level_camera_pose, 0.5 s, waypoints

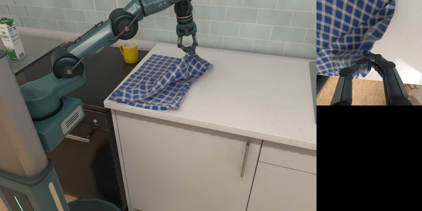R 104 480 1038, 15 99 7, 99 -15 -2, 0, tips 0 -7 121, 10 2 123, -10 2 123. Camera 699, -2 58 81, 100 4 0
R526620510515599507599485498000t500500500i500500500m500500500

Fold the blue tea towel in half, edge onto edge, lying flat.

R520613523521597513591475533000t500526483i500479487m500480487
